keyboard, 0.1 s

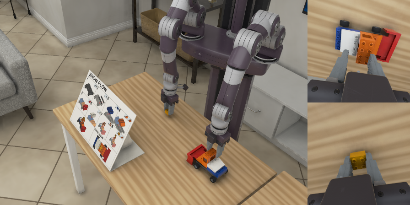R 98 1121 1301, 0 100 0, -53 0 85, 31. L 278 1032 936, 0 100 0, -65 0 76, 43. Base. Camera 1159, 1 63 77, 100 -1 0

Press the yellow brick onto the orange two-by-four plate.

R> d10 r9 s22 x12 L> d23 f4 s13
